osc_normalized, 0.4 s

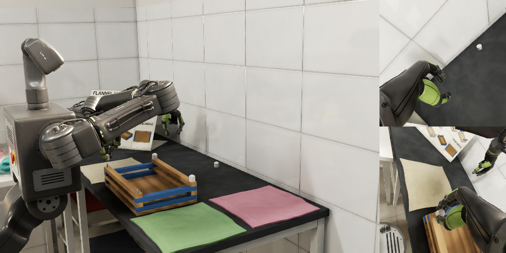R 266 136 117, -1 0 -100, 71 71 -1, 10, tips 15 32 124, 25 56 125, 6 57 125, -10 43 56, -22 42 51. L 619 288 129, 0 0 -100, -99 14 0, 32, tips 15 -23 124, 23 -70 125, 6 -70 125, -10 -40 66, -21 -39 60. Base. Camera -204 -1356 549, 47 86 -21, 87 -49 -3

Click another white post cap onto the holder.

[-0.004, -0.007, -0.065, 0.000, 0.000, 0.000, 1.00, 0.000, 0.000, 0.000, 0.000, 0.000, 0.000, 0.000, 0.000, 0.000, 0.000, 0.000, 0.000, 0.000, 0.000, 0.000, 0.000, 0.000, 0.000, 0.000, 0.000, 0.000, 0.32, 0.000, 0.000, 0.000, 0.000, 0.000, 0.000, 0.000, 0.000, 0.000, 0.000, 0.000, 0.000, 0.000, 0.000, 0.000, 0.000, 0.000, 0.000]
